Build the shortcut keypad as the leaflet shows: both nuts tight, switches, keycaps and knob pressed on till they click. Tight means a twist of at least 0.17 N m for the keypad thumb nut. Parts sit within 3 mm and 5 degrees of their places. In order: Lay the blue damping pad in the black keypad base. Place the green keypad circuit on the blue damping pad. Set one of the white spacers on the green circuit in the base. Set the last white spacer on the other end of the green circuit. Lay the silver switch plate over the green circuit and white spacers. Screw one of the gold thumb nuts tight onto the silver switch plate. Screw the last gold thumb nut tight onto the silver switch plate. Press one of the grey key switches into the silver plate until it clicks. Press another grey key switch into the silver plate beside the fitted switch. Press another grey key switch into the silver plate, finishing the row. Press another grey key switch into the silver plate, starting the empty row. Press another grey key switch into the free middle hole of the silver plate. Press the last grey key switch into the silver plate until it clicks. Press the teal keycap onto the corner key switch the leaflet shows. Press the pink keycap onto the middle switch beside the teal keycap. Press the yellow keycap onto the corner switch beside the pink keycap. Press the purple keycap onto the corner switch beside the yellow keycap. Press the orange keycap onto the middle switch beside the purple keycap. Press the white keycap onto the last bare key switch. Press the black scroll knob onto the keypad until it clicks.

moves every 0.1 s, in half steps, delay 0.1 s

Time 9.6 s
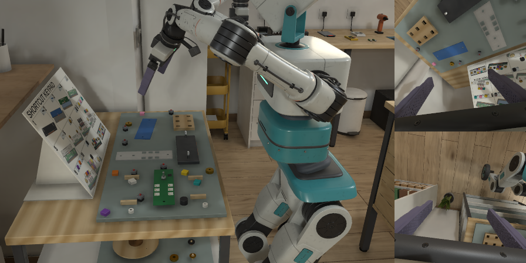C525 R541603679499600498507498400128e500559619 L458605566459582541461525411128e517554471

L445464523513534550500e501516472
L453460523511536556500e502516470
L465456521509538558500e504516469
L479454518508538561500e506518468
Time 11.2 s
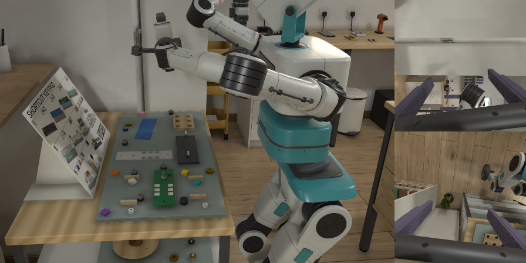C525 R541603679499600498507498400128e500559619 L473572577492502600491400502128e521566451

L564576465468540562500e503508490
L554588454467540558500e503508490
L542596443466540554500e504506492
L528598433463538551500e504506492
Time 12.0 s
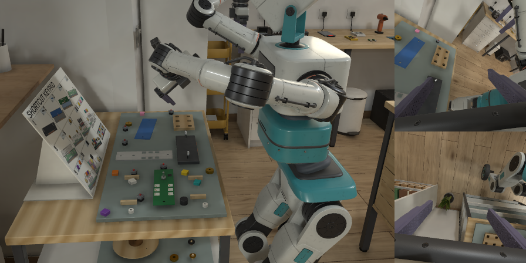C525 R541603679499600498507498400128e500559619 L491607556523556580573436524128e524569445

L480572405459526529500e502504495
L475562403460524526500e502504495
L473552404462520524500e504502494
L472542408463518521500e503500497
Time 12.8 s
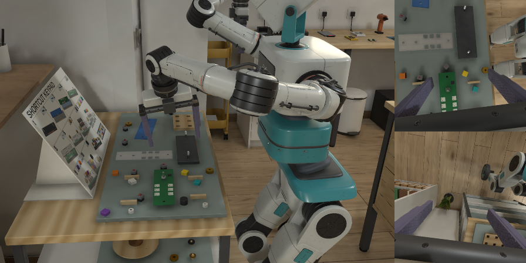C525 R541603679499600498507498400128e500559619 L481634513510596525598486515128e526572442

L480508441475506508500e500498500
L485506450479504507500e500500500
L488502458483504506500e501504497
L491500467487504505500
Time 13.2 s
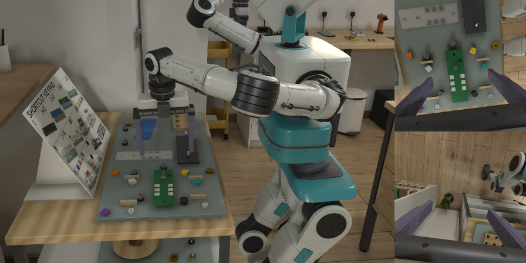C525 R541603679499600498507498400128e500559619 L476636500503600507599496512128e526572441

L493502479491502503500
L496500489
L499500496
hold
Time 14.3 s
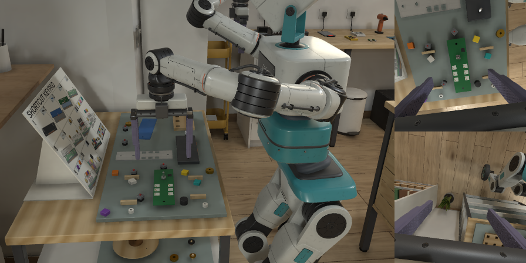C525 R541603679499600498507498400128e500559619 L475636495501600500599499510128e527572441

R512486498507510491500e490520497
R516482497509514489500e489526498
R518480496510516486500e488528496
R519476493512518485500e487530494
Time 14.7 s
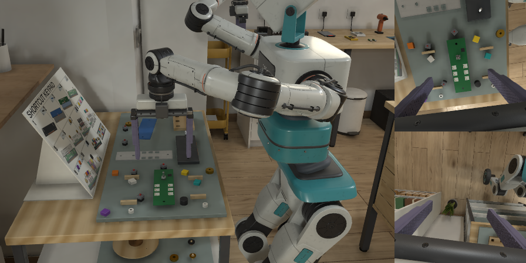C525 R544600678507600503498503400128e498563618 L475636495501600500599499510128e527572441

R518472492514520485500e485536494
R518468490517522481500e485542494
R518466485519524481500e485544488
R514462480523526480500e486552490
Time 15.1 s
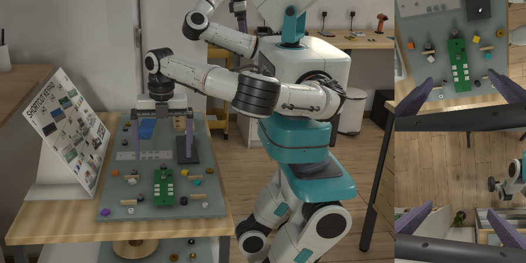C525 R548594677520597512484516403128e495571616 L475636495501600500599499510128e527572441

R512460475525526481500e486558490
R507458472529526479500e489560487
R503456467531528481500e491562486
R497456461535528479500e495568491
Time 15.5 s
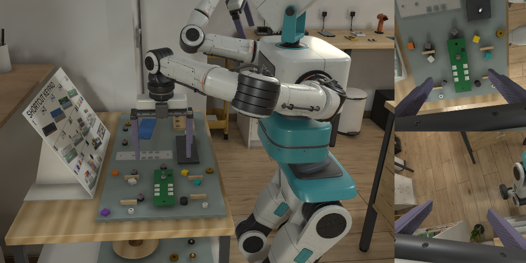C525 R550585671538589526469538413128e492583614 L475636495501600500599499510128e527572441

R493460454538528481500e498576488 Le500500500
R488464447542526481500e502582487
R482468443545524484500e506582487
R478476436548520486500
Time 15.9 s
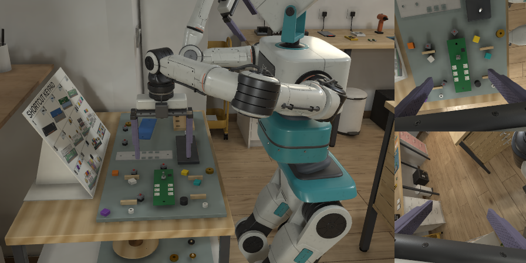C525 R548575660557571541461567437128e491600611 L475636495501600500599499510128e527572441

R474484431552518486500
R473492427556514489500
R472502425556508491500
R473504427554502490500
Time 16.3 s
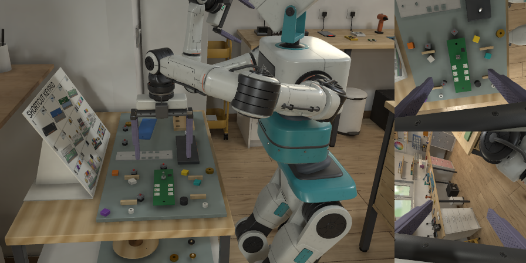C525 R542572644569545557463589475128e496620607 L475636495501600500599499510128e527572441

R468490437543490483500e531560498
R460468446531480468500e518534509
R453456444527478457500e511522519
R448458435525480449500e508516525
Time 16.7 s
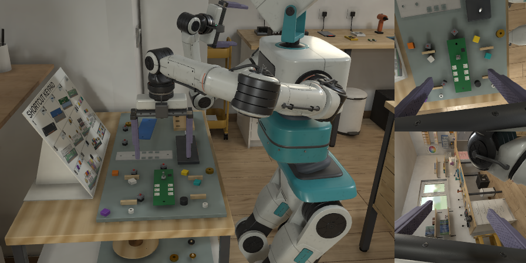C525 R535570629568511573477597506128e502634607 L475636495501600500599499510128e526572441

R445464428526484447500e508514529
R446476417531490443500e510516530
R443490410532496440500e512518530
R433500403527502431500e511516519
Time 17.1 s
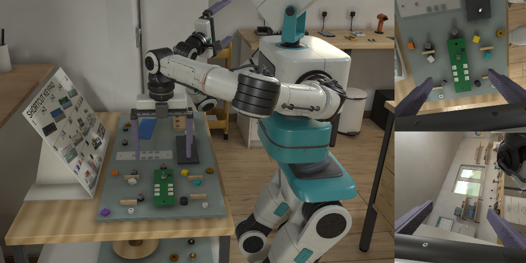C525 R524563615556475579510597523128e505638613 L475636495501600500599499510128e527572441

R420508403516510418500e507510502
R415512407508522413500e502504489
R433516392525542430500e498498501
R485528372561554485500e492486549
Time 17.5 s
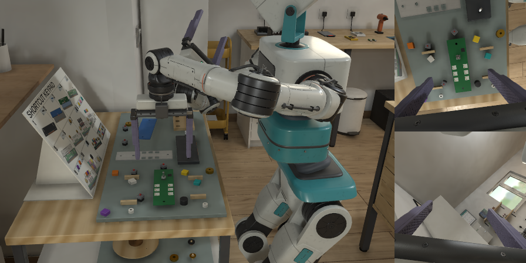C525 R506566591529434569566566535128e506641614 L475636495501600500599499510128e527572441

R530550373586550536500e488472587
R549562390584546553500e491466590
R554558405566548557500e493464570
R551556415547552562500e491464554
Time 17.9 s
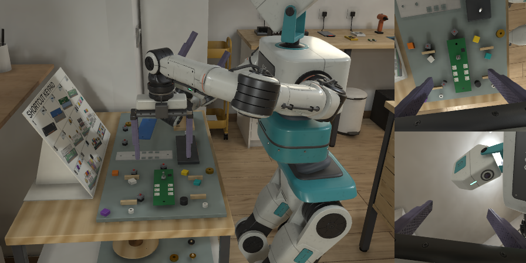C525 R509577566555417513574555539128e505637627 L475636495501600500599499510128e527572441

R536562422533554565500e490462546
R523570433524552570500e488454540
R518570454510544585500e481436536
R512566479498528598500e473416526
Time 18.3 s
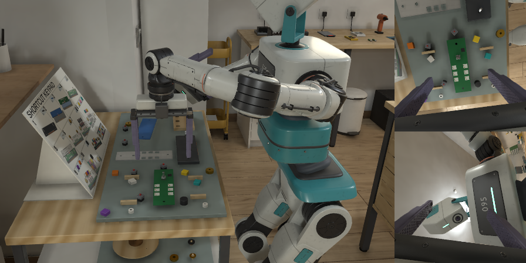C525 R517588551580447471560573533128e503629637 L475636495501600500599499510128e527572441

R499562498492516600500e476410523
R482560508491508596500e482408521
R463554515494502593500e491416522
R445544519495500590500e496418520
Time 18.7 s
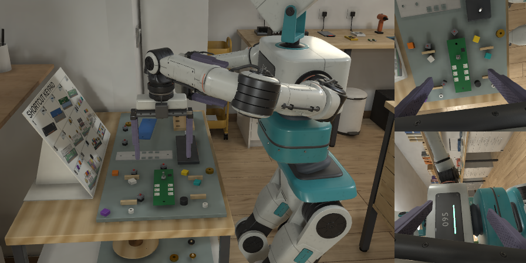C525 R518603548587517454493597522128e498610643 L475636495501600500599499510128e527572441

R432532523498496585500e500418517
R424520531501494582500e507422519
R418508532503492577500e510430516
R417508529506490572500e509434507
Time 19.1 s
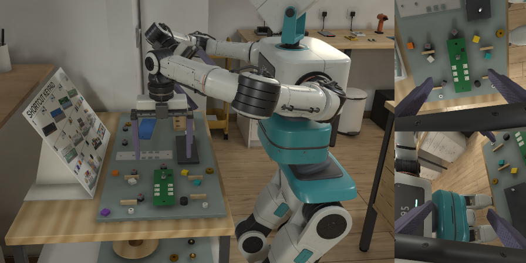C525 R505610554559567455434572519128e498593647 L475636494501600500599499510128e527572441

R425528515515486561500e503444490
R444550502519482544500e495456472
R460560495521482531500e489470463
R465558497522484526500e493472467
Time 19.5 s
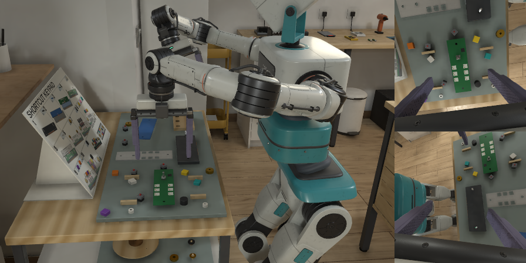C525 R489616557527590467407533514128e499580645 L475636495501600500599499510128e527572441

R467550503520484523500e497470472
R470544506518484521500e497474473
R471538508517486519500e496484476
R473532507515488518500e497486478
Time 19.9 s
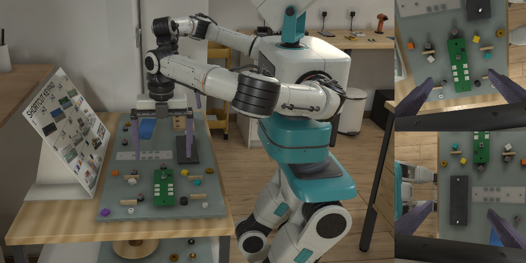C525 R482628558513598484401514505128e498575638 L475636495501600500599499510128e527572441

R474526509513488514500e500484481
R478520510513490513500e500484483
R482514508510492511500e500488487
R486510507507494508500e501490491
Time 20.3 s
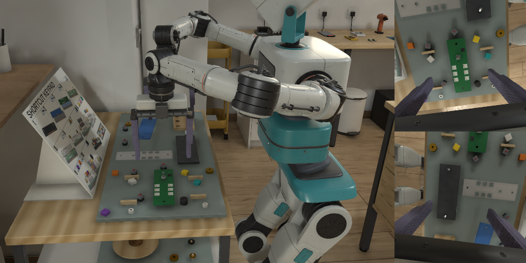C525 R477634559503600496400503497128e497571633 L475636495501600500599499510128e527572441

R489508506506496504500
R492504503503498503500
hold
hold
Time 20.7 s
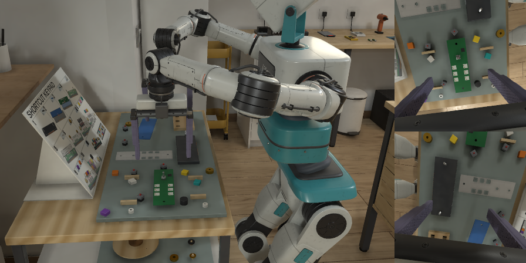C525 R475635560499600501400499494128e497570631 L475636495501600500599499510128e527572441

R493506511500500500460 L500516500500500500460
R484512527500502500460 L500534500500500500460
R470520553500504500460 L500556500500500500460
R458526574500506500500 L499566503500500500460
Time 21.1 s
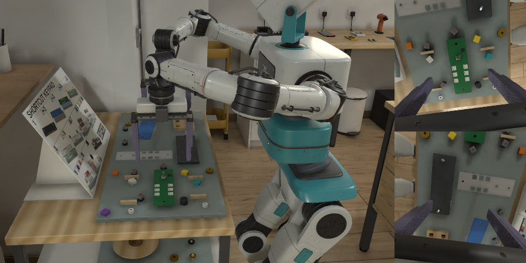C525 R473637563498600501400498494128e497571634 L475639494501600500599499510120e526574441

R448532588500508500460 L499554503500500500470
R443536594500510500472 L500534500
R443538594501508502500e516520547 L500516500
R447542590501508502500
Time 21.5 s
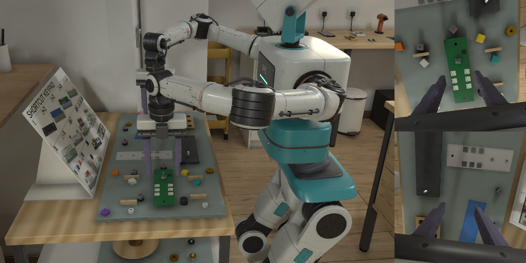C525 R462644582498600500400498500068e500577646 L475651495501600500600499510068e525579440

R455542577500508500500 L500500500
R465540559
R478532535503502501500
R491524516
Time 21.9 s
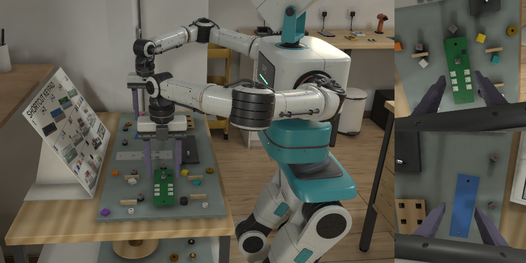C525 R452653599499600500400499505068e503582652 L475652495501600500599499510068e525579440

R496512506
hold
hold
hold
